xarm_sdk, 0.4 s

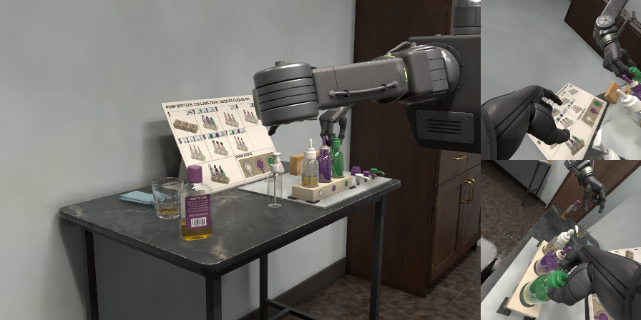R 444 -120 150, 0 -3 -100, 21 98 -3, 27, tips 13 19 105, 20 58 105, 5 58 105, -9 36 47, -19 35 43. L 475 140 222, 48 -43 -77, -57 52 -64, 25, tips 6 -21 104, 17 -79 105, 5 -37 53, -9 -36 47, -17 -35 42. Base. Camera -310 1153 397, 65 -73 -20, -75 -66 -1
right.set_servo_cartesian([443.7, -120.0, 150.3, -178.3, 0.3, 168.0])
right.set_gripper_position(282)
right.move_thumb(13.1, 18.6, 104.6)
right.move_index(19.6, 57.6, 105.5)
right.move_middle(4.7, 58.3, 105.2)
right.move_ring(-8.7, 36.0, 47.2)
right.move_little(-18.8, 35.2, 43.0)
left.set_servo_cartesian([474.8, 140.3, 221.9, -140.1, 0.2, -132.2])
left.set_gripper_position(259)
left.move_thumb(5.9, -20.8, 104.1)
left.move_index(17.4, -78.5, 104.8)
left.move_middle(5.0, -37.4, 52.6)
left.move_ring(-8.7, -36.0, 47.1)
left.move_little(-17.4, -35.0, 42.4)
base.move(0.0, 0.0, 0.0)

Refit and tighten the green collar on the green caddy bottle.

right.set_servo_cartesian([430.7, -128.2, 150.4, -181.7, 4.3, 167.8])
right.set_gripper_position(130)
right.move_thumb(13.0, 28.9, 102.6)
right.move_index(19.0, 54.5, 105.2)
right.move_middle(4.9, 52.3, 104.3)
right.move_ring(-8.7, 36.0, 48.2)
right.move_little(-17.8, 34.2, 44.0)
left.set_servo_cartesian([474.5, 140.3, 222.0, -140.1, 0.2, -132.2])
left.move_thumb(6.0, -20.9, 104.1)
left.move_index(17.4, -78.4, 104.8)
left.move_middle(5.0, -37.4, 52.5)
left.move_ring(-9.0, -35.2, 46.8)
left.move_little(-17.9, -35.0, 42.4)
base.move(0.0, 0.1, 0.0)
